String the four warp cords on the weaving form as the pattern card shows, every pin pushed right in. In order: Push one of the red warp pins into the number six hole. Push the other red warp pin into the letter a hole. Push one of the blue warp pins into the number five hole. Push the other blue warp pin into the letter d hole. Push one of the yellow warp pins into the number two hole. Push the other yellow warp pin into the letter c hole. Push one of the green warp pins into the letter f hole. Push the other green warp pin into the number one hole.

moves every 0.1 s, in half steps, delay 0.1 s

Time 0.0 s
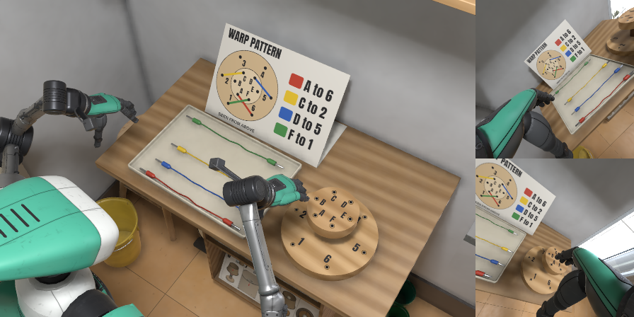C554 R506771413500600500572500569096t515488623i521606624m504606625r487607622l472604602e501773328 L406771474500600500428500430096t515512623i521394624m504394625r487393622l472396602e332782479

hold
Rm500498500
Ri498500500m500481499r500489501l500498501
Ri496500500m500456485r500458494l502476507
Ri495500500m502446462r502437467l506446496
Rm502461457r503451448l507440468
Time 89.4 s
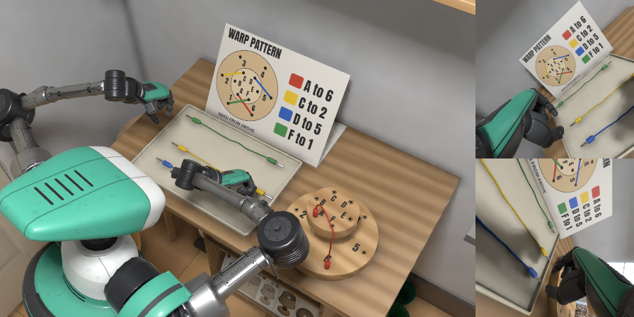C554 R488823450544583467561500580012t515528625i515566626m506543575r490540566l479540559e508758387 L432787499500600500435500424012t515472624i515435626m506456574r490460566l479461560e335767489

R491526511491496487500
R496518504495498494500
hold
hold
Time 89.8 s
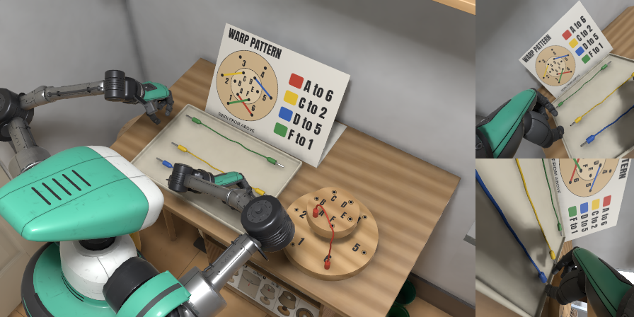C554 R486829452554575462558500581012t515528625i515566626m506543575r490540566l479540559e502758395 L432787499500600500435500424012t515472624i515435626m506456574r490460566l479461560e335766489

hold
R499504499
R499510499
R500514500
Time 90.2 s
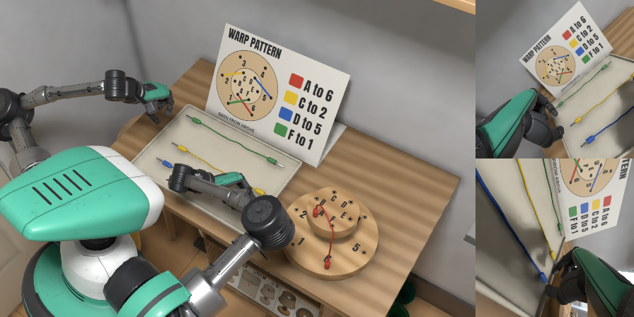C554 R486830452553575462558500581012t515528625i515566626m506543575r490540566l479540559e502758395 L432787499500600500435500424012t515472624i515435626m506456574r490460566l479461560e335766489

R500514500
R500516500
R501516499
R501514499
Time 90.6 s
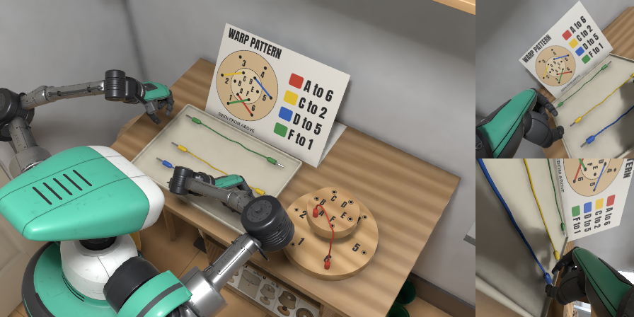C554 R486833452553575462558500581012t515528625i515566626m506543575r490540566l479540559e502760396 L432787499500600500435500424012t515472624i515435626m506456574r490460566l479461560e335766489

R501510499
hold
hold
Rt501504500i501496500
Rt501506500i501494500
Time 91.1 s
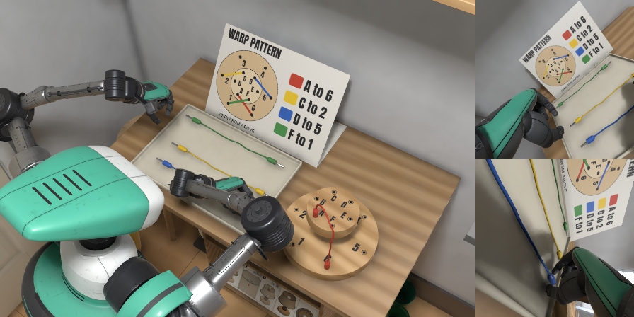C554 R487835452554575462558500581012t514528625i515566626m506543575r490540566l479540559e502761396 L432787499500600500435500424012t515472624i515435626m506456574r490460566l479461560e335766489

Rt501506500i501493500
Rt500506500i501492500
Rt500506499i501492499
Ri501493498
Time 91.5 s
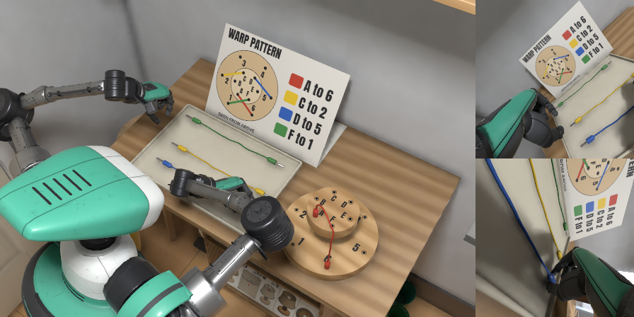C554 R487835452554575462558500581004t515534625i515561627m506543575r490540566l479540559e502761396 L432787499500600500435500424012t515472624i515435626m506456574r490460566l479461560e335766489

Rt501512496i502485495m500500497r500501498l500500499
R499500499t502520492i504478491r500500497l500500497
R499488501503500506500t503525489i505473488m500500497r500500497
R497476503507500510500m500500497r500500497l501500498
